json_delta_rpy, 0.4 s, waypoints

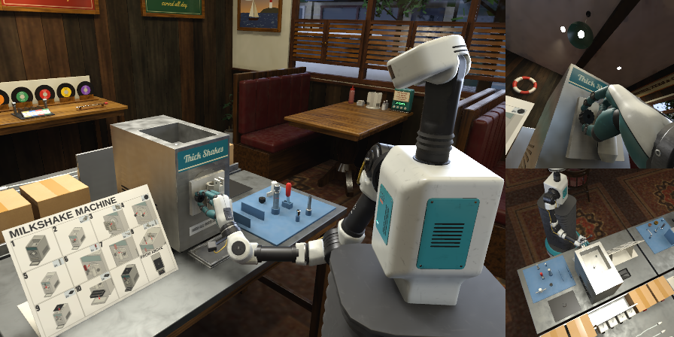R 543 -391 215, 77 -64 0, -16 -20 97, 11, tips 11 27 125, 30 61 125, 6 45 69, -10 42 62, -22 41 56. Base. Camera 346 708 759, 2 -93 -36, -100 -4 3

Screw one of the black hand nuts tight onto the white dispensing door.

{"arm": {"position": {"x": 0.7, "y": -0.2, "z": 0.1}, "rotation": {"roll": 0.0, "pitch": -0.1, "yaw": 0.0}, "grip": 0.00, "thumb": {"thumb_x": 14.2, "thumb_y": 19.2, "thumb_z": -7.1}, "index": {"index_x": -10.1, "index_y": -15.7, "index_z": -6.9}, "middle": {"middle_x": 0.0, "middle_y": 0.0, "middle_z": 0.1}, "ring": {"ring_x": 0.0, "ring_y": 0.0, "ring_z": -0.4}, "little": {"little_x": 0.2, "little_y": 0.0, "little_z": 0.1}}, "base": {"forward": 0.1, "left": 0.0, "turn_left": 0.0}}
